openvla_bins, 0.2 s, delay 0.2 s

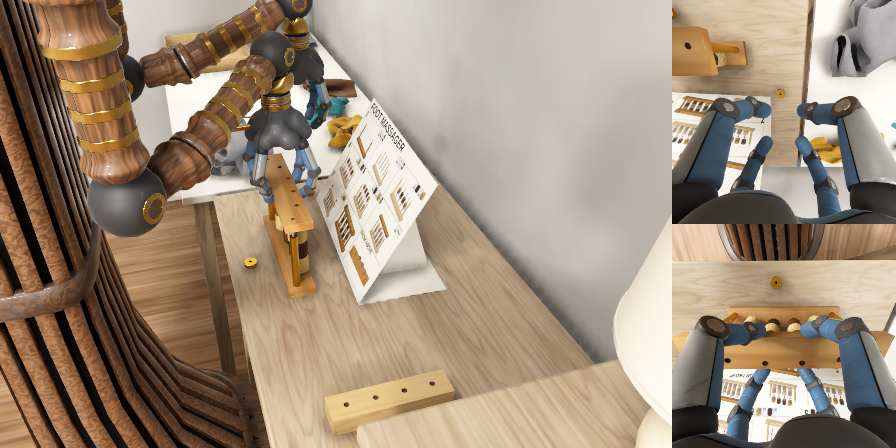R -113 -82 1285, 2 83 56, 49 -50 72, 76, tips 0 -48 178, 47 -2 178, -2 47 178, -48 2 178. L -87 -257 1489, 1 83 56, -87 -26 41, 59, tips 0 39 179, 39 1 179, 0 -39 179, -39 0 179. Base. Camera 836, -2 -83 -56

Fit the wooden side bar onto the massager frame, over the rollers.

128 131 129 128 128 128 80 128 128 128 128 128 128 128 128 128 128 128 128 128 128 128 128 128 128 76 128 128 128 128 128 128 128 128 128 128 128 128 128 128 128
